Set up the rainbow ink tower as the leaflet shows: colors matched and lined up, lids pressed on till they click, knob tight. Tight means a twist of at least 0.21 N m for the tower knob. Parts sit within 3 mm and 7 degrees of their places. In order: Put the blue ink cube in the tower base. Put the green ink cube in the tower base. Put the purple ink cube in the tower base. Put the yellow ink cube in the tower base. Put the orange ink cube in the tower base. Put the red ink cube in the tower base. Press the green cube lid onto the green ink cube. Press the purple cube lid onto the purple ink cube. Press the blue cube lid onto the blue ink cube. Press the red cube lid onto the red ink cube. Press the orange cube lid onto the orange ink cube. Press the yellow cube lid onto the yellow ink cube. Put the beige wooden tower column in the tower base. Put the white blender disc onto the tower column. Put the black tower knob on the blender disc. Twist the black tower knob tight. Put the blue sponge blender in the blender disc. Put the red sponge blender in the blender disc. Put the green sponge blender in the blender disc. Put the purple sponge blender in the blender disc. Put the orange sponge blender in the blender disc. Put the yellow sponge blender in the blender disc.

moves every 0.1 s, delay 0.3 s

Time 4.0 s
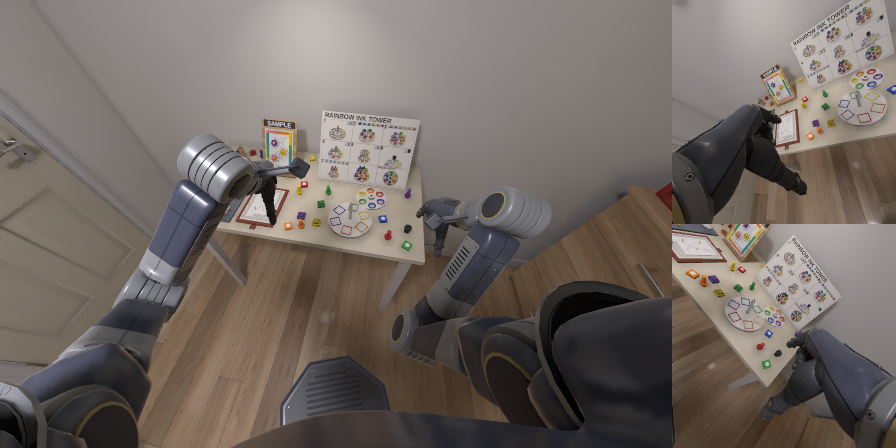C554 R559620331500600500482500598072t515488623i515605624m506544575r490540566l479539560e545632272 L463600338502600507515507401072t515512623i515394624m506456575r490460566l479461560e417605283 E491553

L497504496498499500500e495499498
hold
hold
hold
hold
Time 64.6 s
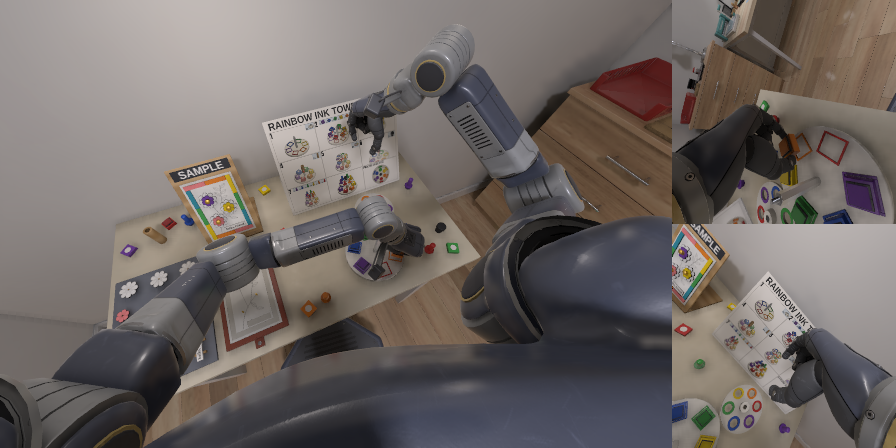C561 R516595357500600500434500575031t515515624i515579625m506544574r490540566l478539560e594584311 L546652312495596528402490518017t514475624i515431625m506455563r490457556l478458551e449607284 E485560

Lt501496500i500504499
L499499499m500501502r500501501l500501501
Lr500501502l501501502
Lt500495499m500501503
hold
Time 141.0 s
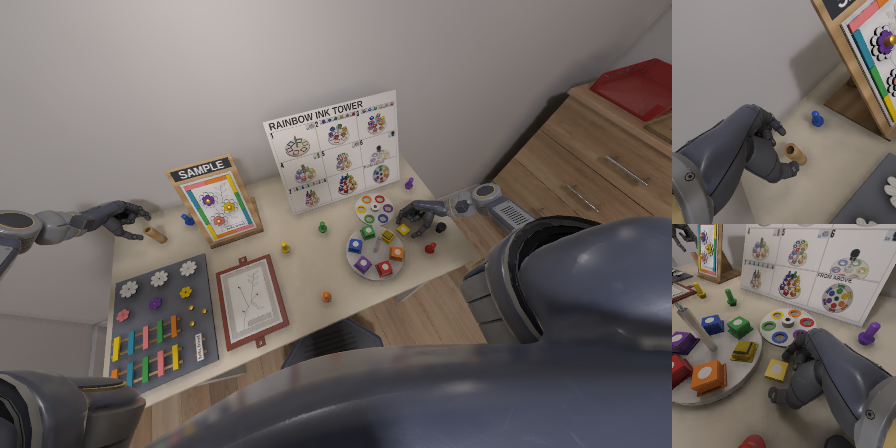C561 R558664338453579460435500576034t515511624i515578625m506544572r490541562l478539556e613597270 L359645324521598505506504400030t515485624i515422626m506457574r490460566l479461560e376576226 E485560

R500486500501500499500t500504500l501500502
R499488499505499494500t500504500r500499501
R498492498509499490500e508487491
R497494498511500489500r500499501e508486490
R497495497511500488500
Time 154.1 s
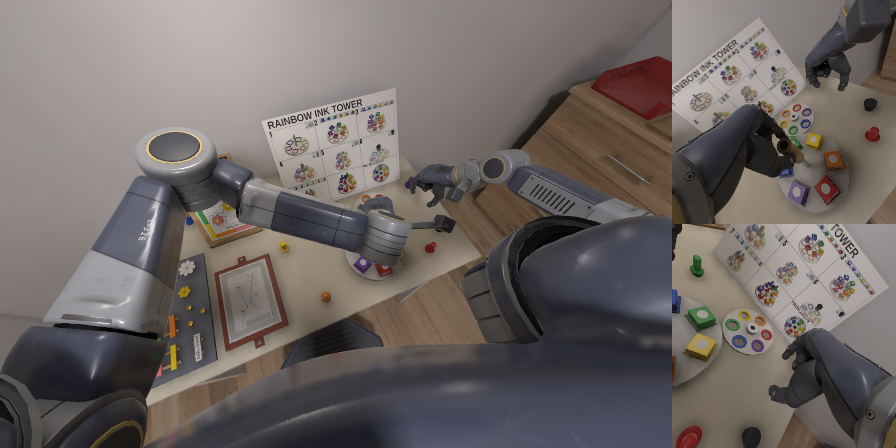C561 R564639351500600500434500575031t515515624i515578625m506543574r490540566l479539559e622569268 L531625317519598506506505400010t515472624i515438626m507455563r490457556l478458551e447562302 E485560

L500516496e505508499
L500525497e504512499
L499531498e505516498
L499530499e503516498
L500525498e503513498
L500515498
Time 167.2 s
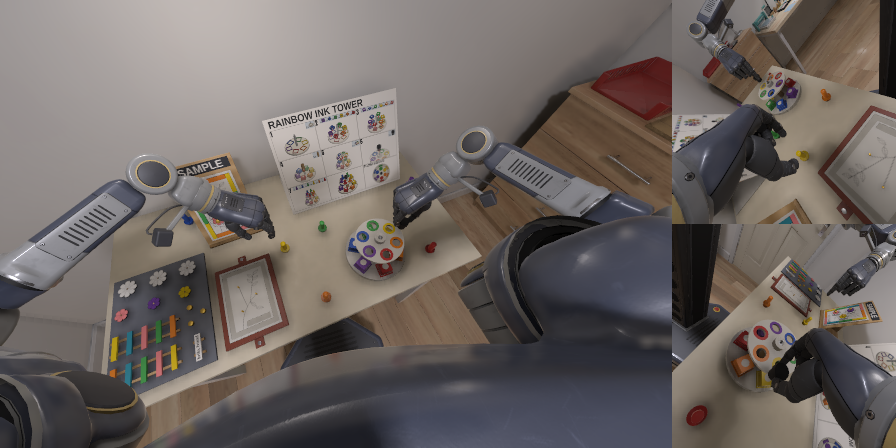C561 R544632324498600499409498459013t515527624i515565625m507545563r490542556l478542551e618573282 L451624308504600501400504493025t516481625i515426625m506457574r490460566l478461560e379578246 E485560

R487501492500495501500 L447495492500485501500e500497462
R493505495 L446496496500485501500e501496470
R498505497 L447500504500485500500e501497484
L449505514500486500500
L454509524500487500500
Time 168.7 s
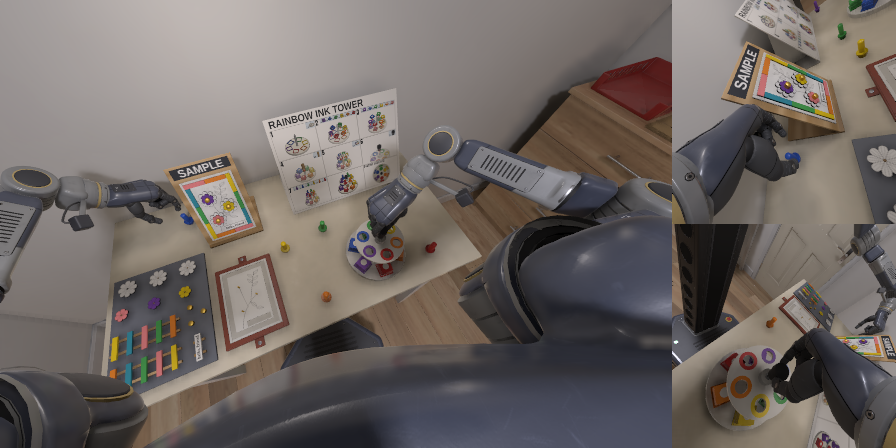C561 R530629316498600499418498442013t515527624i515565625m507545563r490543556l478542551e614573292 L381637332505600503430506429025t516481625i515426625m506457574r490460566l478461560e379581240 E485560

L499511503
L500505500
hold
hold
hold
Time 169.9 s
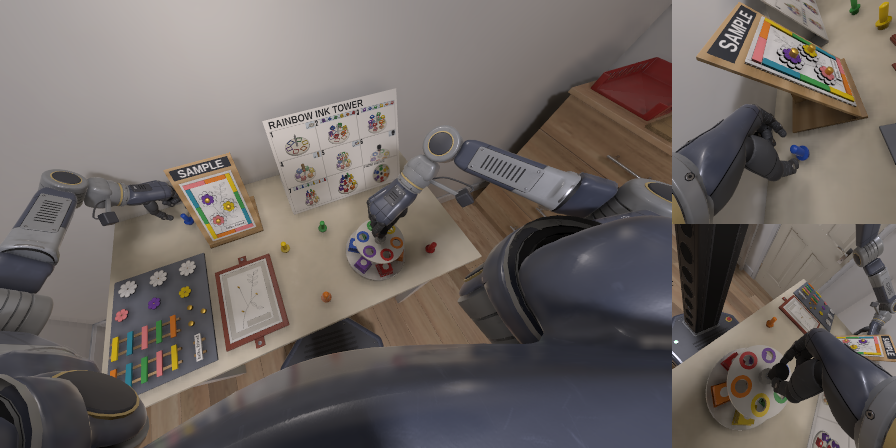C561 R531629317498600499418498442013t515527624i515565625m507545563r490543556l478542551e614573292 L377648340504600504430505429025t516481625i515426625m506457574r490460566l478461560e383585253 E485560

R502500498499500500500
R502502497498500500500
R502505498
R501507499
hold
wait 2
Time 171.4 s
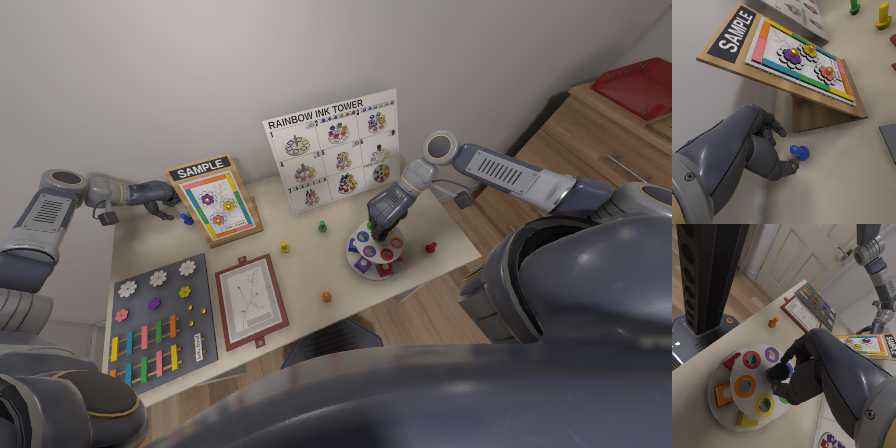C561 R531631316498600497418497442019t514523624i516569625m507545565r490542558l478541553e614574292 L377648340504600504430505429025t516481625i515426625m506457574r490460566l478461560e383585253 E485560

Rt503511500i498490499r500500501l500500501
Rt509512499i493487497
Rt512509500r500500501
Ri494491497
Rt511508499i494492497m500500501l500500501
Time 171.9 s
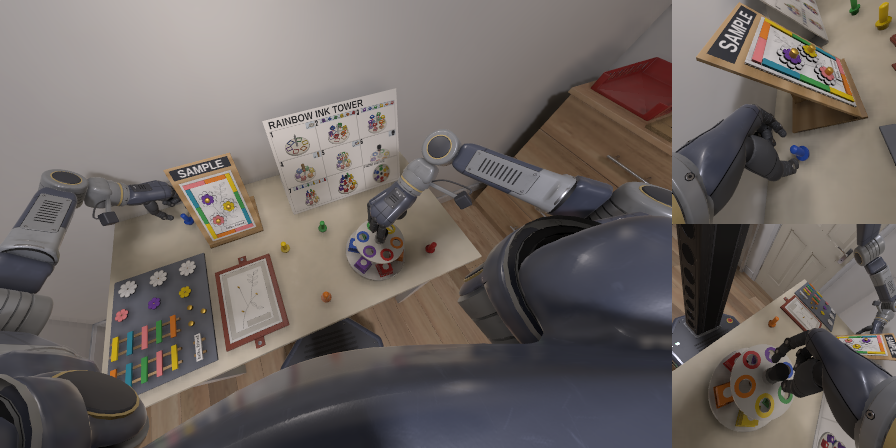C561 R531631316498600497418497442005t499532624i531559625m507544568r490542560l479541555e614574292 L377648340504600504430505429025t516481625i515426625m506457574r490460566l478461560e383585253 E485560

Rt512508498i494492496
Rt513509497i494492496
Rt513510497i493491496
Rt513511497i493490496
Rt512512497i494489496
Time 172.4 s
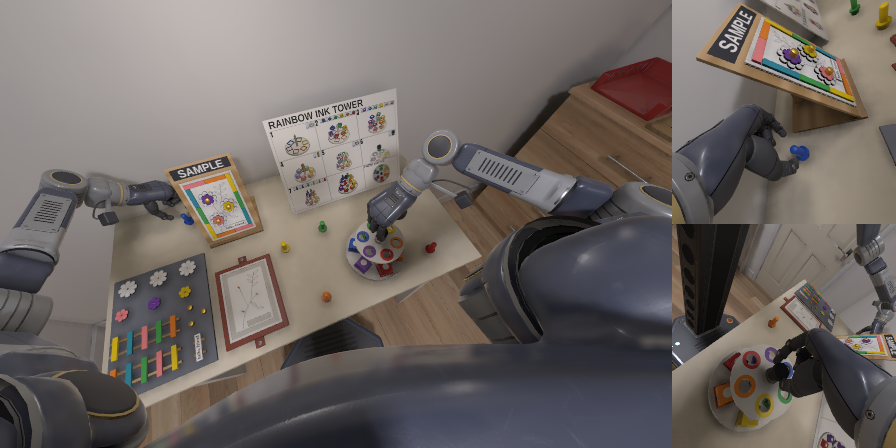C561 R531631316498600497418497442007t502530624i527560626m507544569r490542561l478541556e614574292 L377648340504600504430505429025t516481625i515426625m506457574r490460566l478461560e383585253 E485560

Rt510513496i496488496
Rt505501499i497500499
Rt503498500i499503500
Rt501496500i500504500r500500501
Rt499497500i502503500
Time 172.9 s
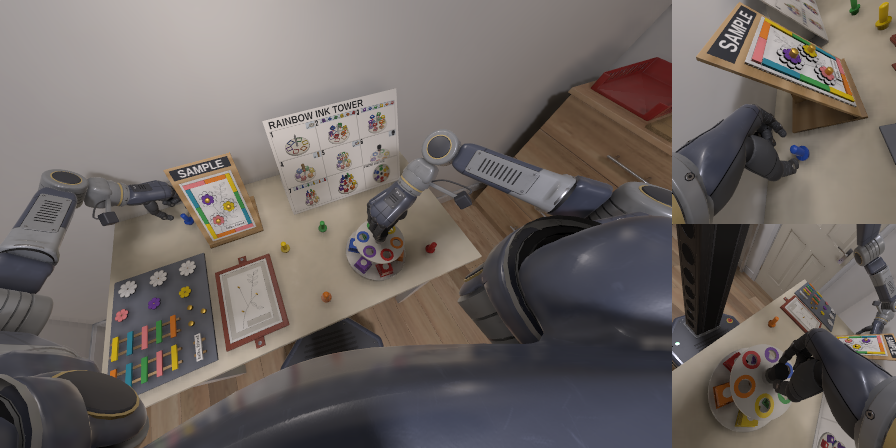C561 R531631316498600497418497442013t513526625i516565625m507544569r490542561l478541556e614574292 L377648340504600504430505429025t516481625i515426625m506457574r490460566l478461560e383585252 E485560

Rt492499500i507501500
Rt486504500i513497500
Rt484508500i514493500
Rt490509499i509492499
Rt499510499i501491499
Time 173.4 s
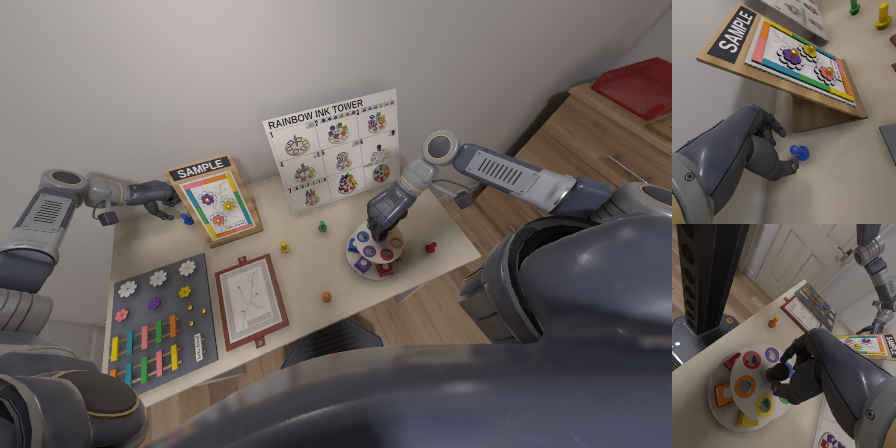C561 R531631316498600497418497442019t512522624i518569625m507545569r490542562l478541556e614574292 L377648340504600504430505429025t516481625i515426625m506457574r490460566l478461560e383585253 E485560

Rt508512499i495488498
Rt511512499i493488497
Rt511508499i494491497
Rt511508499
Rt512508499i494492497
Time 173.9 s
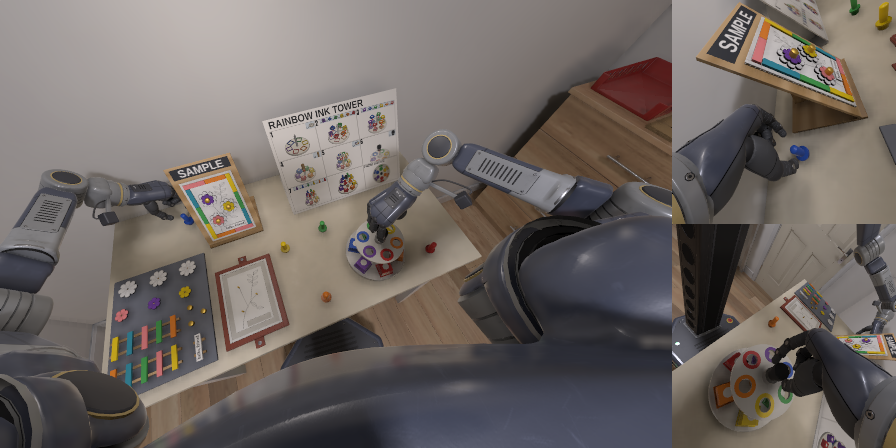C561 R531631316498600497418497442004t499533624i530558625m507545569r490542562l478541556e614574292 L377648340504600504430505429025t516481625i515426625m506457574r490460566l478461560e383585253 E485560

Rt513508498i494492496
Rt513509498i493492496
Rt513510497i493491496
Rt513512497i494490496
Ri495488496
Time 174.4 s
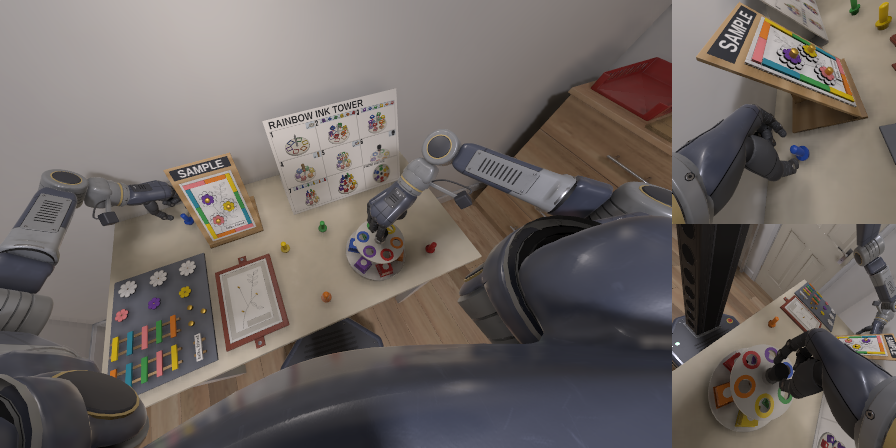C561 R531631316498600497418497442008t503530624i526561626m507545569r490542562l478541556e614574292 L377648340504600504430505429025t516481625i515426625m506457574r490460566l478461560e383585253 E485560

R501500499t510514496i498488496
Rt504499499i498501500
Rt502496499i499504500
Ri500504500
Rt495498500i505502500
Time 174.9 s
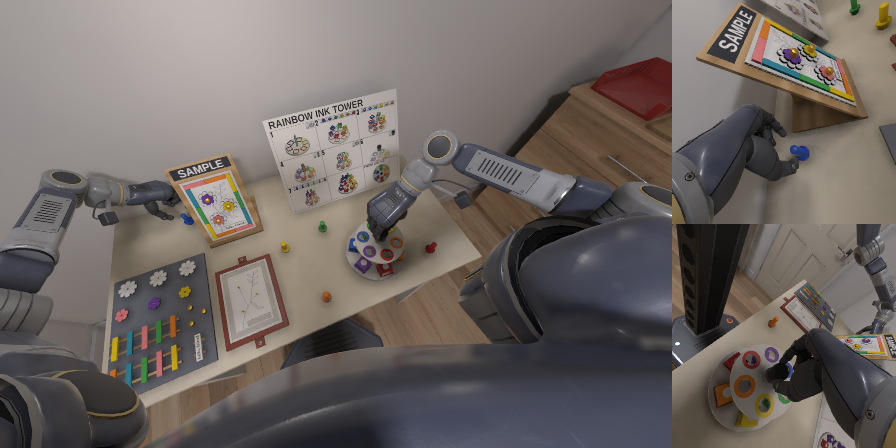C561 R531631316498600497418497442013t513526625i516565625m507545569r490542562l478541556e614574292 L377648340504600504430505429025t516481625i515426625m506457574r490460566l478461560e383585252 E485560

Rt488502500i511499500
R500500499t485506500i515494500
Rt487508500i512493500
Rt496509500i505491499
Rt504511500i497489498
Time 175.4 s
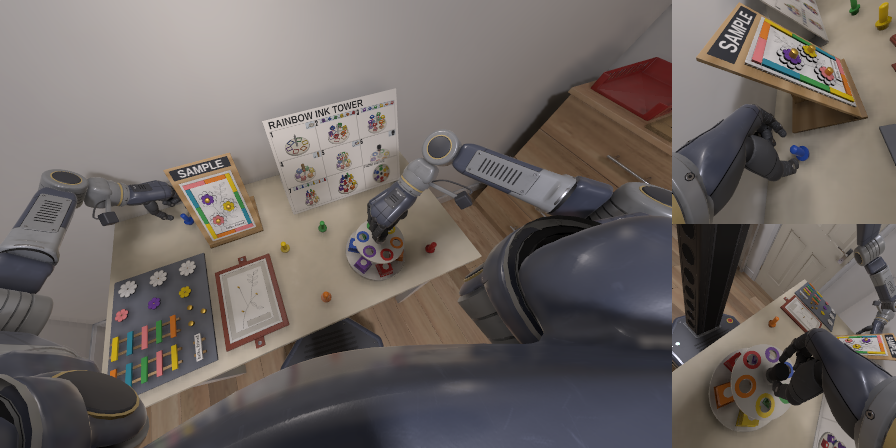C561 R531631316498600497418497442019t509523624i521569626m507545569r490542562l478541556e614574292 L377648340504600504430505429025t516481625i515426625m506457574r490460566l478461560e383585253 E485560

Rt510513499i493487497
Rt512509499i494491497
Ri494492497
Rt512508499
Rt512509498i494492496
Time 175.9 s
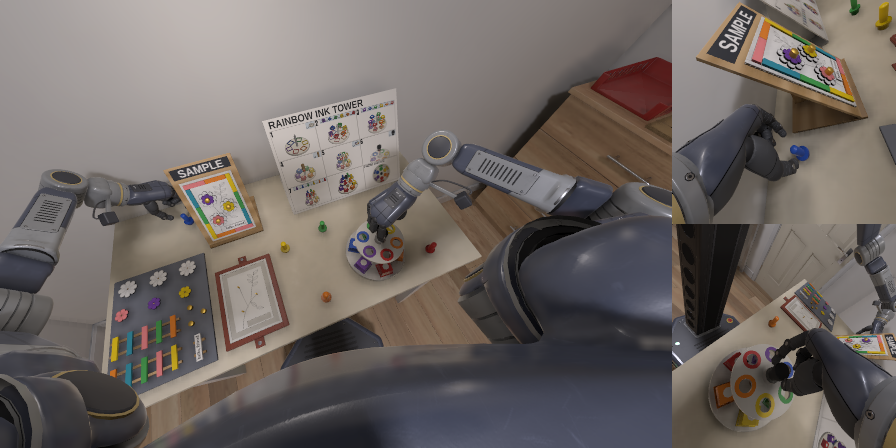C561 R531632316498600497418497442004t500532624i530558625m507545569r490542562l478541556e614574292 L377648340504600504430505429025t516481625i515426625m506457574r490460566l478461560e383585252 E485560

Rt512509498i493492496
Rt513510497i492491496
Rt513511497i493490496
Rt512513496i495489496
Rt510514496i497488496
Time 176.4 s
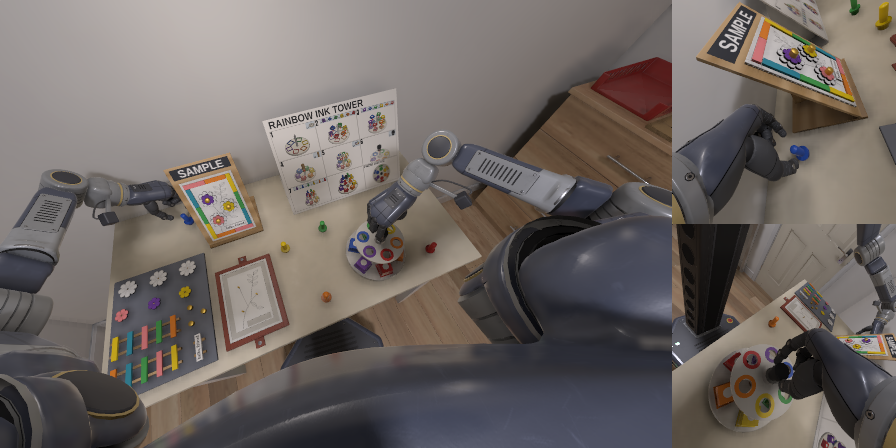C561 R531632316498600497418497442009t504529624i525561625m507545569r490542562l478541556e614574292 L377648340504600504430505429025t516481625i515426625m506457574r490460566l478461560e383585252 E485560

Rt504501500i497501500
Rt503498500i499503500
Rt502496500i500504500
Rt498498499i503503499
Rt491500499i509500499
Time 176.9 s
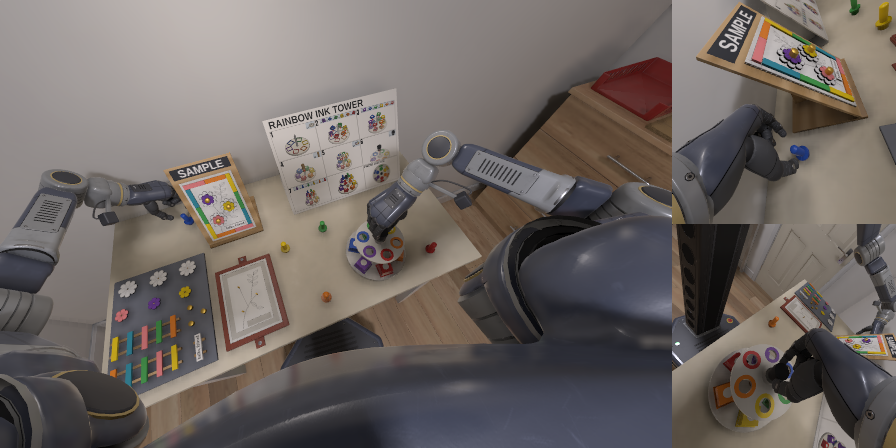C561 R531632316498600497418497442014t514526624i515565625m507545569r490542562l478541556e614575292 L377648340504600504430505429025t516481625i515426625m506457574r490460566l478461560e383585252 E485560

Rt485505500i513496500
Rt485507500i514493500
Rt492508500i508492500
Rt501510500i500490499
Rt508512499i493488497
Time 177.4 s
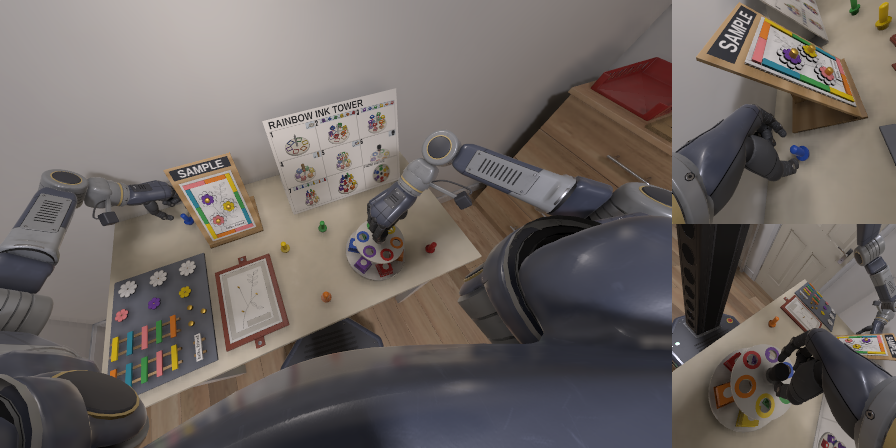C561 R531632316498600497418497442017t506524624i524568625m507545569r490542562l478541556e614574292 L377648340504600504430505429025t516481625i515426625m506457574r490460566l478461560e383585253 E485560

Rt510513498i492488496
Rt511508499i494492497
Rt512508499
Rt513508499i495492497
Rt513509498i494492497
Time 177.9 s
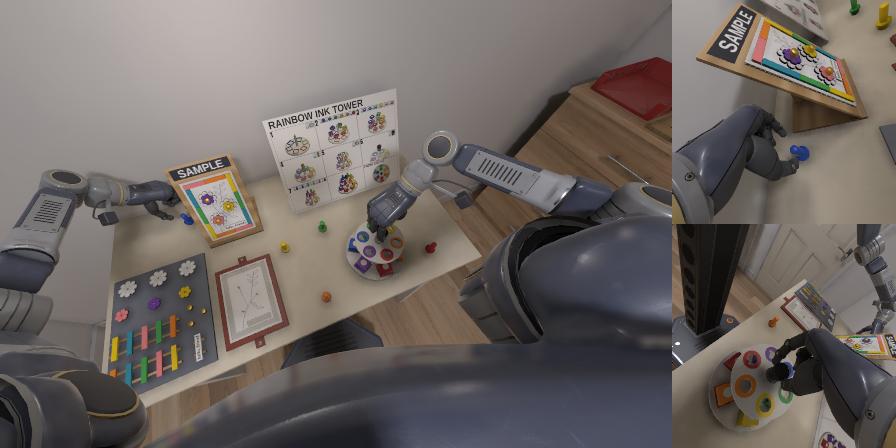C561 R531632316498600497418497442004t500533624i529558625m507545569r490542562l478541556e614574292 L377648340504600504430505429025t516481625i515426625m506457574r490460566l478461560e383585252 E485560

Rt513510497i493492496
Rt513511497i493491496
Rt512512496i494490496
Rt511513496i496488496
Rt509514496
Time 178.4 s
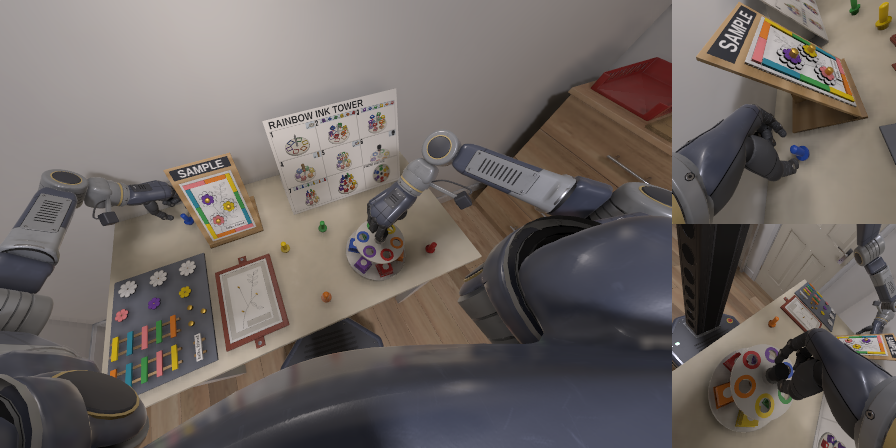C561 R531632316498600497418497442010t506528624i524562626m507545569r490542562l478541556e614574292 L377648340504600504430505429025t516481625i515426625m506457574r490460566l478461560e383585253 E485560

Rt503499500i498502500
Rt501497500i499505500
Rt499497500i500504500
Rt494499500i506502500
Rt487502500i512498500
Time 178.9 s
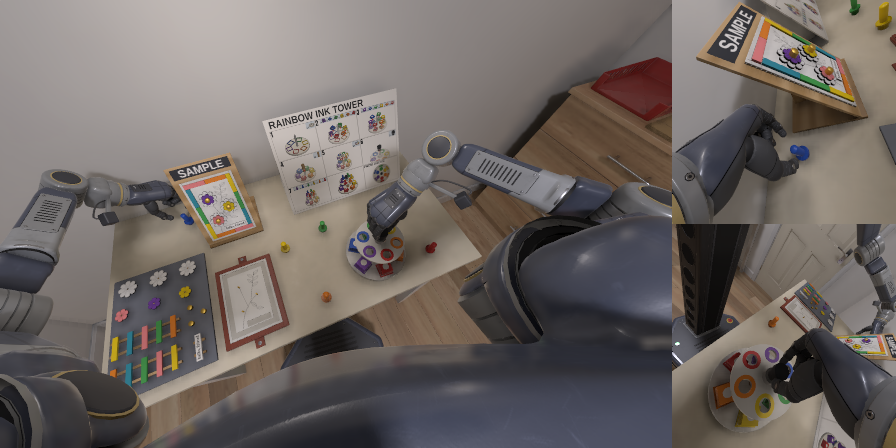C561 R531632316498600497418497442014t515525624i516565625m507545569r490542562l478541556e614575292 L377648340504600504430505429025t516481625i515426625m506457574r490460566l478461560e384585252 E485560

Rt485507500i515494500
Rt489508500i511492500
Rt498509499i503491499
Rt506511499i496489498
Rt510513498i493487496
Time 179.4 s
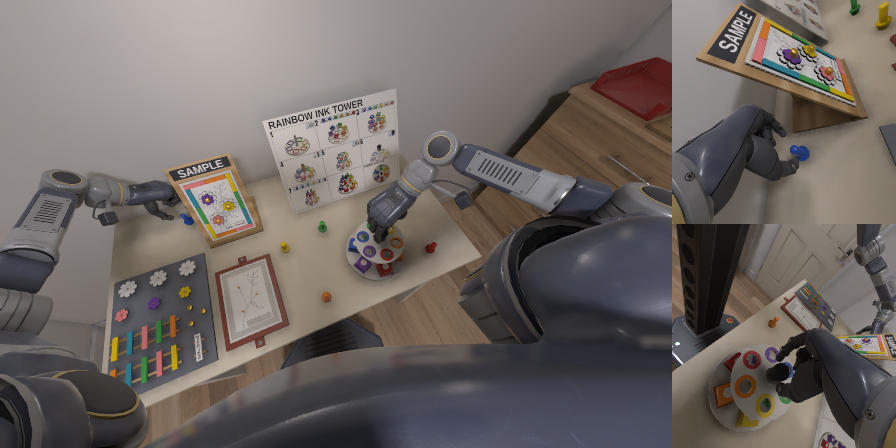C561 R531632316498600497418497442016t503525625i527567626m507545569r490542562l478541556e614574292 L377648340504600504430505429025t516481625i515426625m506457574r490460566l478461560e383585253 E485560

Rt511509499i494491497
Rt511508499i494492497
Rt511508499i493492497
Rt512509498i493492496
Rt513510497i494492496
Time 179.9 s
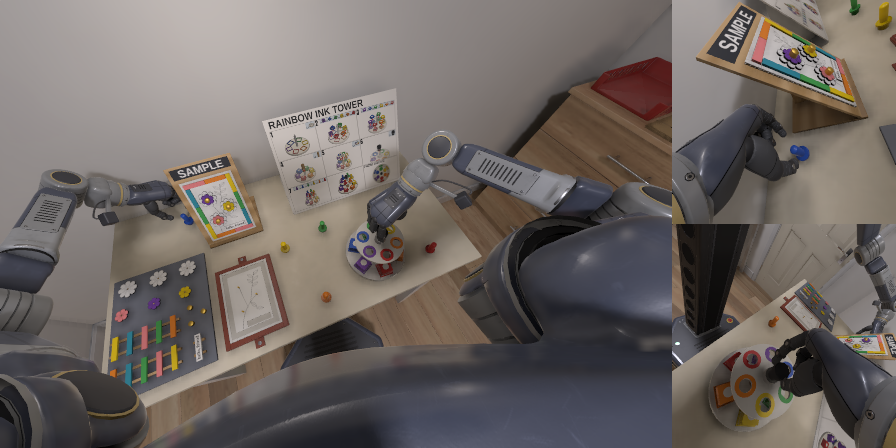C561 R531632316498600497418497442004t501533624i530558625m507545569r490542562l478541556e614574292 L377648340504600504430505429025t516481625i515426625m506457574r490460566l478461560e383585252 E485560

Rt513511497i494491496
Rt513512496i494490496
Rt511513496i494489496
Rt510514496
Rt503500500i497501500
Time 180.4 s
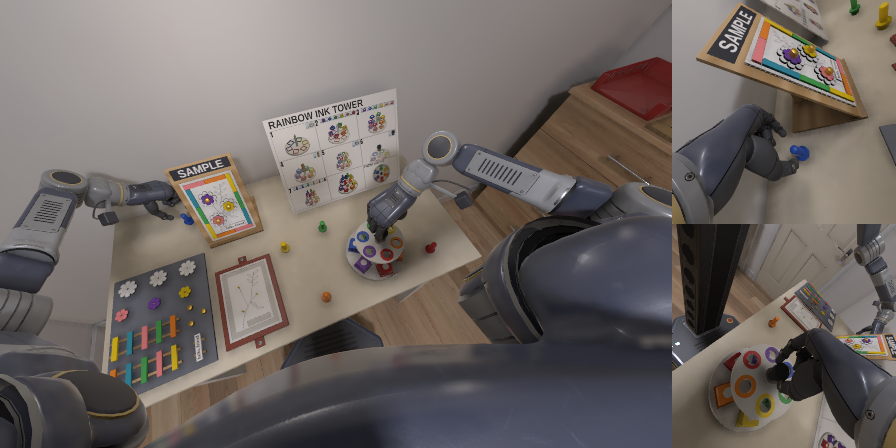C561 R531632316498600497418497442011t507528624i523563625m507545569r490542562l478541556e614574292 L377648340504600504430505429025t516481625i515426625m506457574r490460566l478461560e383585252 E485560

Rt501497499i499504500
Rt500496499i500504500
Rt496498500i504503500
Rt490501500i510499500
Rt485506500i514495500
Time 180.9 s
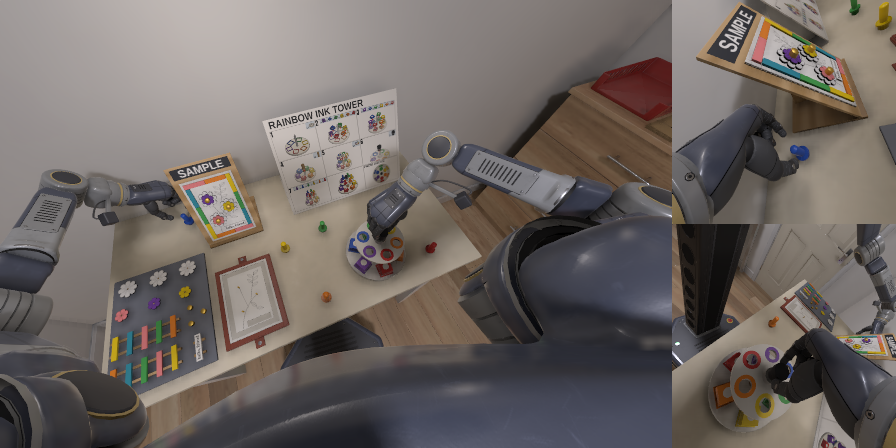C561 R531632316498600497418497442016t515524624i515567625m507545569r490542562l478541556e614575292 L377648340504600504430505429025t516481625i515426625m506457574r490460566l478461560e383585252 E485560

Rt486508500i513492500
Rt494509500i507492499
Rt503511499i499490498
Rt509513499i493488497
Rt512509500
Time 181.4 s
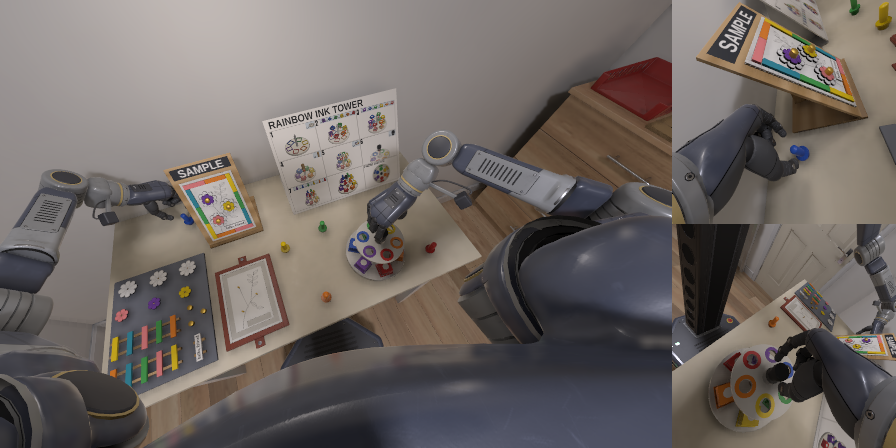C561 R531632316498600497418497442013t500527624i529564626m507545569r490542562l478541556e614574292 L377648340504600504430505429025t516481625i515426625m506457574r490460566l478461560e383585253 E485560

Ri494492498
R500500499t512508499
Rt512509498i494492496
Rt512509497i493492496
Rt513510497i493491496
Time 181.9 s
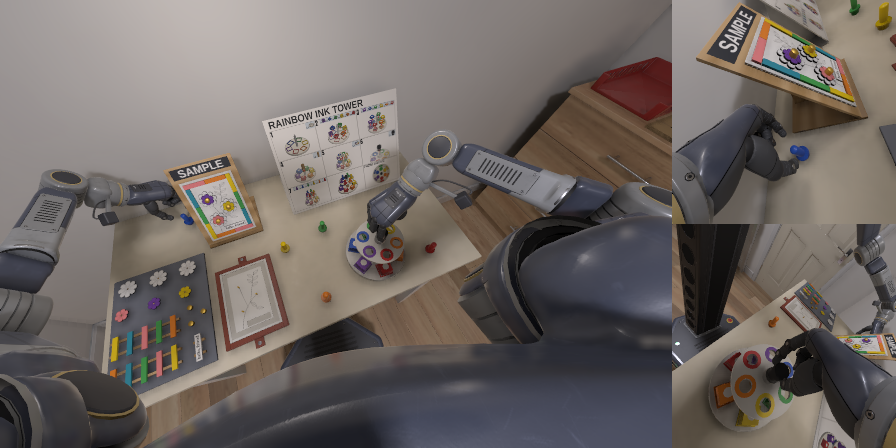C561 R531631316498600497418497442005t501532625i529559625m507545569r490542562l478541556e614574292 L377648340504600504430505429025t516481625i515426625m506457574r490460566l478461560e383585253 E485560

Rt513511496i494490496
Rt512513496i495489496
Rt511514496i496489496
Rt505501500i496501500
Rt503498500i498503500
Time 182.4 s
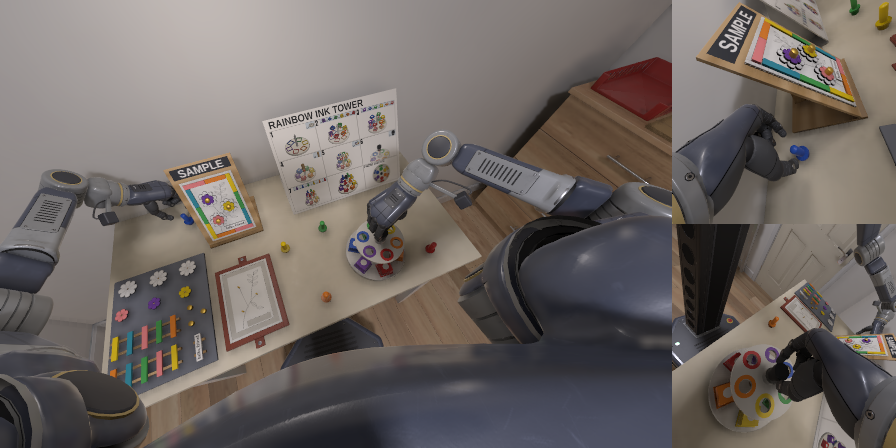C561 R531632316498600497418497442012t508527624i521563626m507545569r490542562l478541556e614575292 L377648340504600504430505429025t516481625i515426625m506457574r490460566l478461560e383585253 E485560

Rt501496500i499504500
Rt499497500i502503500
Rt492499500i507501500
Rt486504500i513497500
Rt485508500i514493500
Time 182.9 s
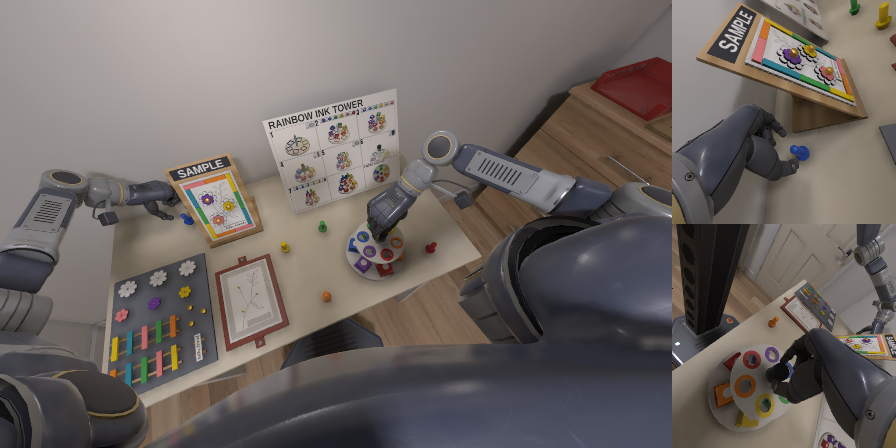C561 R531632316498600497418497442017t515524624i515567625m507545569r490542562l478541556e614575292 L377648340504600504430505429025t516481625i515426625m506457574r490460566l478461560e383585252 E485560

Rt490509499i509492499
Rt499510499i501491498
Rt507512499i495488497
Rt510512499i493488497
Rt511508500i494491498
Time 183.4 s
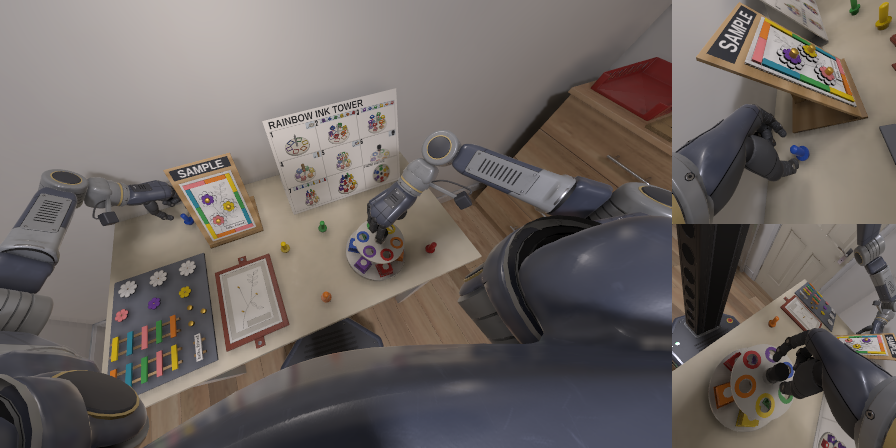C561 R531632316498600497418497442010t498529624i531563625m507545569r490542562l478541556e614575292 L377648340504600504430505429025t516481625i515426625m506457574r490460566l478461560e383585253 E485560

Rt511507499i494492497
Rt512508499i494492497
Rt513509498i494492496
Rt513510497i493492496
Rt513511497i493491496
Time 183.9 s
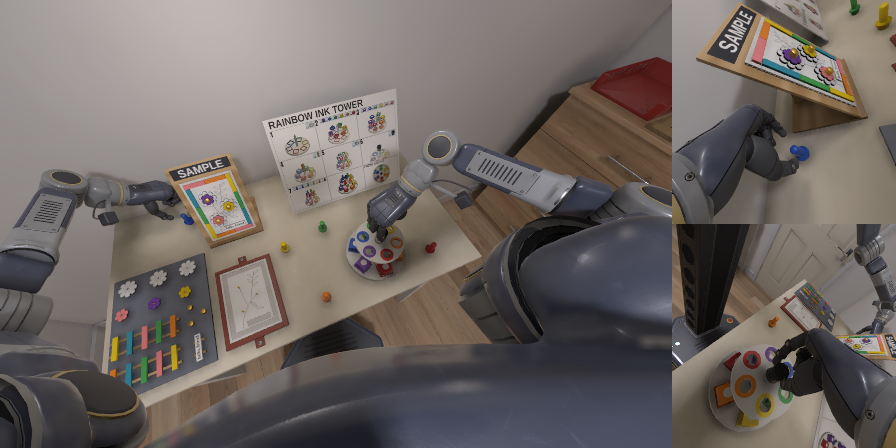C561 R531631316498600497418497442005t501531624i528559625m507545569r490542562l478541556e614574292 L377648340504600504430505429025t516481625i515426625m506457574r490460566l478461560e383585253 E485560

Rt512512496i494490496
Rt511513496i496488496
hold
Rt504499500i498501500
Rt502497500i499504500
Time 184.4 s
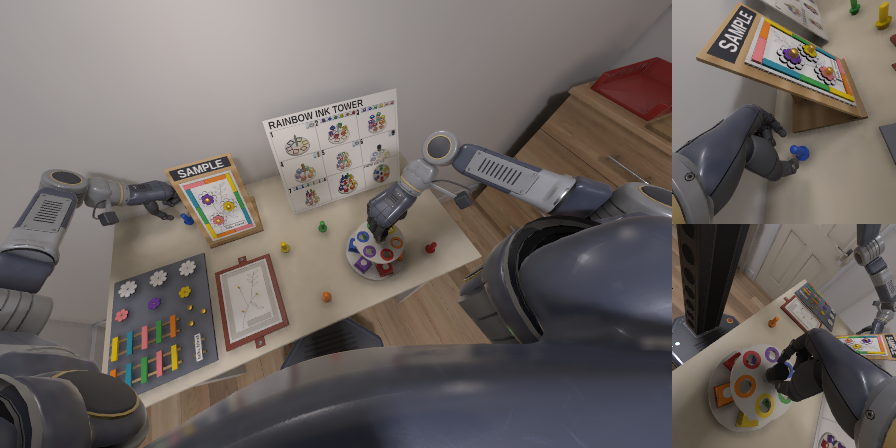C561 R531632316498600497418497442013t510527625i519564625m507545569r490542562l478541556e614574292 L377648340504600504430505429025t516481625i515426625m506457574r490460566l478461560e383585253 E485560

Rt500496500i500505500
Rt495498500i505503500
Rt488502500i511499500
Rt485506500i515494500
Rt487508500i512492500
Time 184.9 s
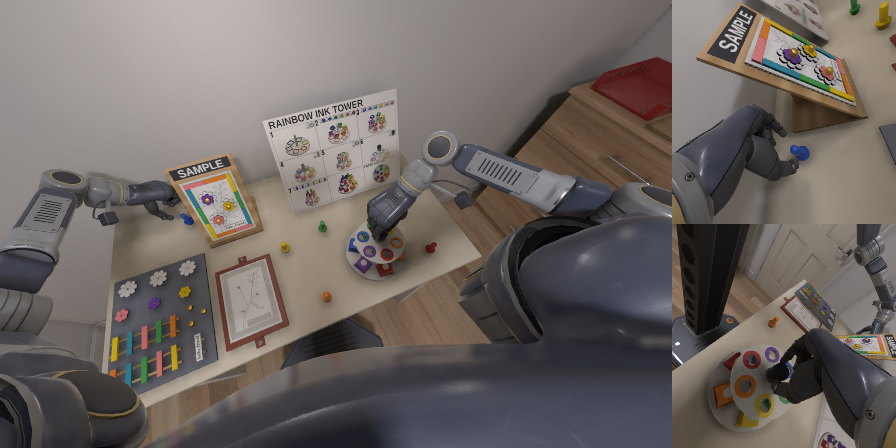C561 R531632316498600497418497442018t515523624i515568625m507545569r490542562l478541556e614575292 L377648340504600504430505429025t516481625i515426625m506457574r490460566l478461560e383585252 E485560

Rt496509499i505491499
Rt505511499i497489498
Rt510513498i493487496
Rt511508499i493491497
Rt511508499
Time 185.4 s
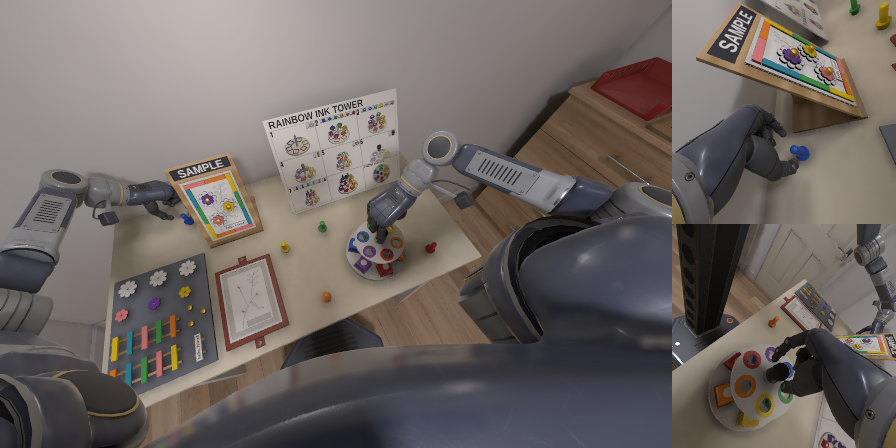C561 R531632316498600497418497442008t498530624i532561625m507545569r490542562l478541556e614575292 L377648340504600504430505429025t516481625i515426625m506457574r490460566l478461560e383585253 E485560

Rt512508499i494492497
Ri494492497
Rt513509497i494492496
Rt513510497i493491496
Rt513511496i493490496
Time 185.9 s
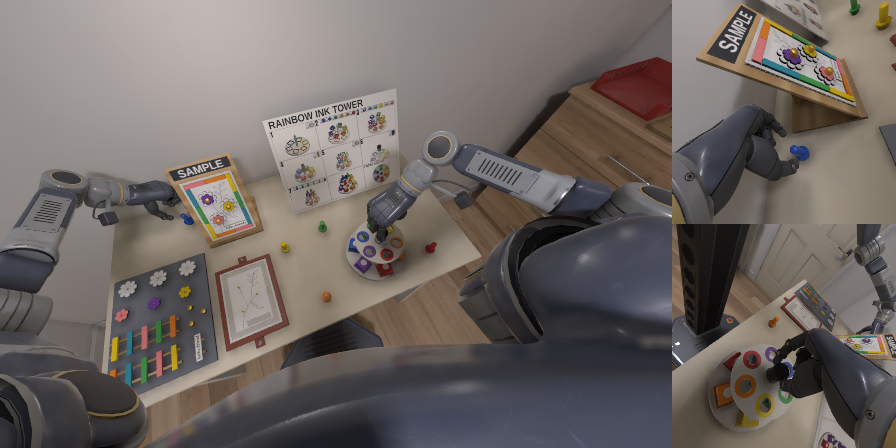C561 R531632316498600497418497442006t502531624i528559625m507545569r490542562l478541556e614575292 L377648340504600504430505429025t516481625i515426625m506457574r490460566l478461560e383585253 E485560

Rt512512496i494489496
Rt510514496
Rt504501500i498501500
Rt502498500i499503500
Rt501496500i499504500
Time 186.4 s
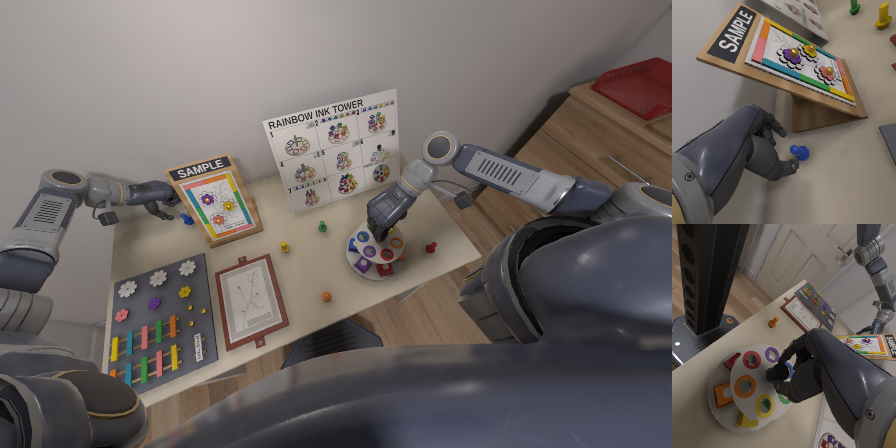C561 R531632316498600497418497442013t511526624i518564625m507545569r490542562l478541556e614575292 L377648340504600504430505429025t516481625i515426625m506457574r490460566l478461560e383585253 E485560

Rt498497500i503503500
Rt491500500i509500500
R500500499t486505500i514496500
Rt485508500i513493500
Rt492509499i508492499
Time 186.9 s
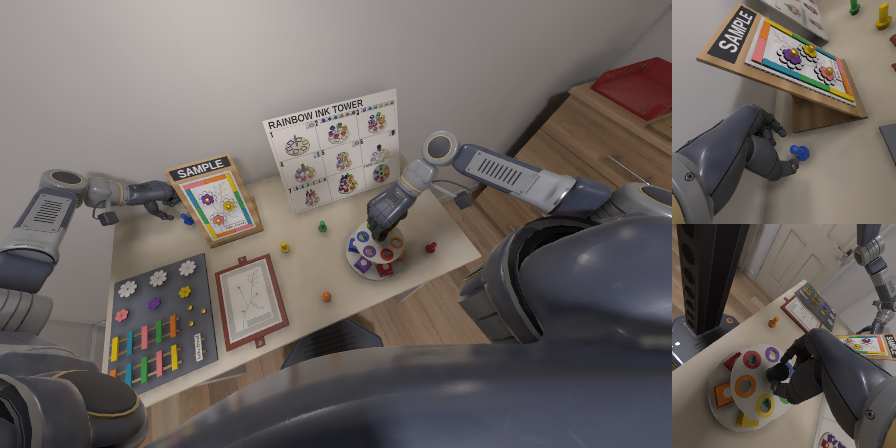C561 R531632316498600497418497442019t515523624i516569625m507545569r490542562l478541556e614575292 L377648340504600504430505429025t516481625i515426625m506457574r490460566l478461560e383585253 E485560

Rt501510499i500490498
Rt508512499i494488497
Rt510512499i493488497
Rt511508500i494492498
Rt511508499i494492497
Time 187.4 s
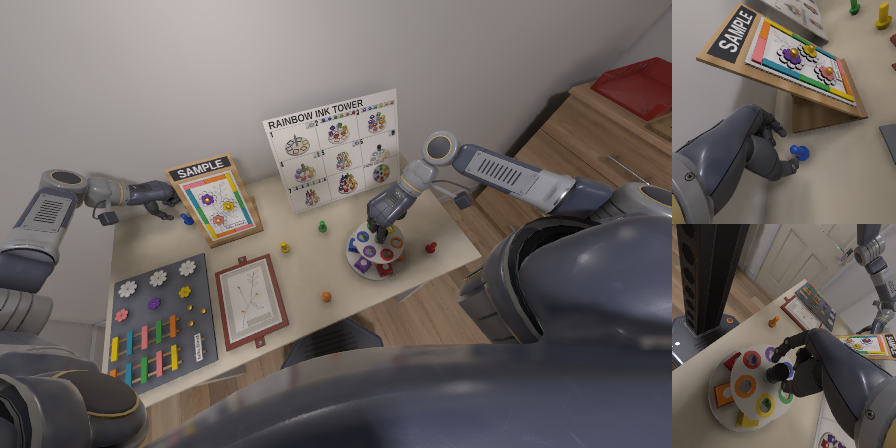C561 R531632316498600497418497442006t499531624i531559625m507545569r490542562l478541556e614575292 L377648340504600504430505429025t516481625i515426625m506457574r490460566l478461560e383585253 E485560

Rt512508499
Rt513509497i494492496
Rt513510497i493492496
Rt514511497i493491496
Ri494490496
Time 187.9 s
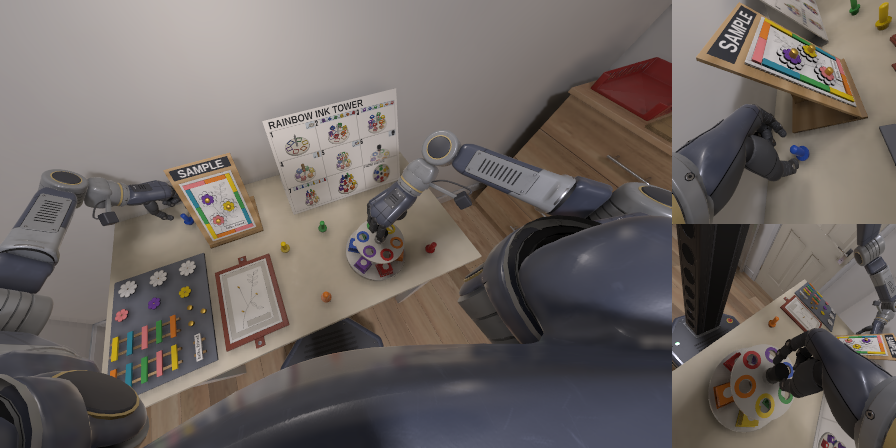C561 R531632316498600497418497442007t502530624i527559625m507545569r490542562l478541556e614575292 L377648340504600504430505429025t516481625i515426625m506457574r490460566l478461560e383585253 E485560

Rt511513496i495489496
hold
Rt504499499i498502500
Rt502496499i500505500
Rt499497500i501504500
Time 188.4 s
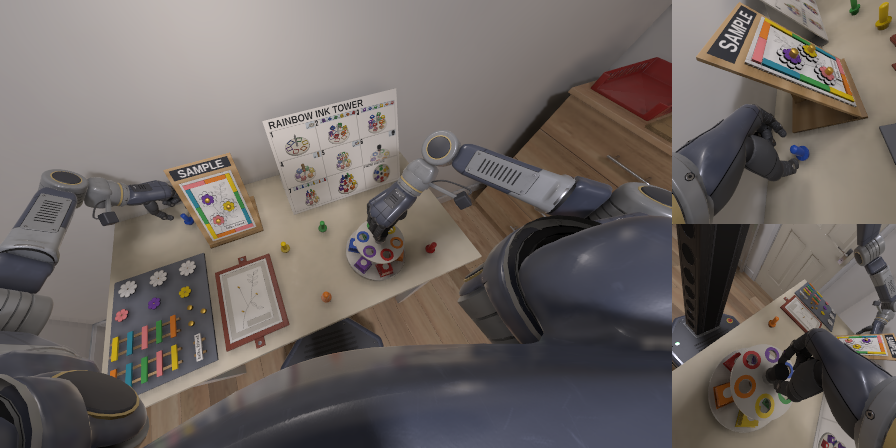C561 R531632316498600497418497442013t512526625i517564625m507545569r490542562l478541556e614575292 L377648340504600504430505429025t516481625i515426625m506457574r490460566l478461560e383585253 E485560

Rt494499500i506502500
Rt487503500i512498500
Rt485507500i515494500
Rt489508500i511492500
Rt497509500i503491499
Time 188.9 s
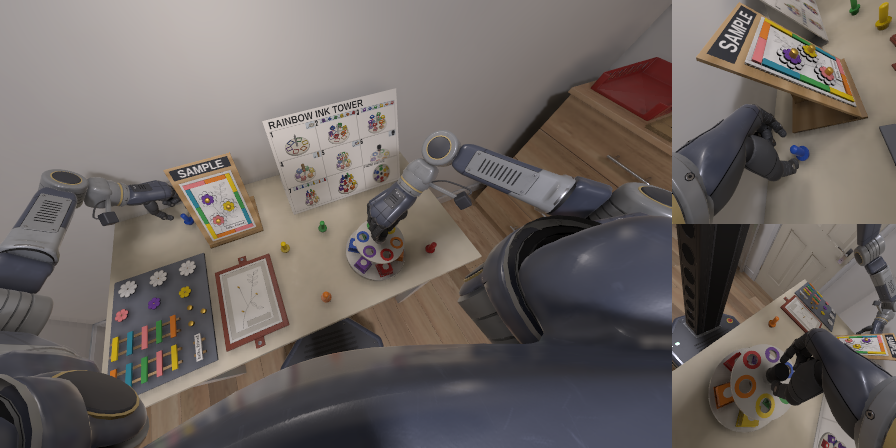C561 R531632316498600497418497442019t513523624i517569625m507545569r490542562l478541556e614575292 L377648340504600504430505429025t516481625i515426625m506457574r490460566l478461560e383585253 E485560

Rt505511500i495489498
Rt509513499i492487497
Rt511509499i494491497
Rt512508499i495492497
Ri494492497
